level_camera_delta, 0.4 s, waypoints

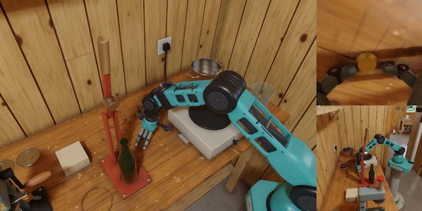R -32 815 649, -11 99 3, -42 -2 -91, 32, tips 0 -25 108, 19 82 112, 0 22 109, -19 84 111. Camera 818, 1 69 72, 100 -2 0

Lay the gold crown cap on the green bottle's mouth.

R500500500500500500501t500500500i500505495m500501500r500502498
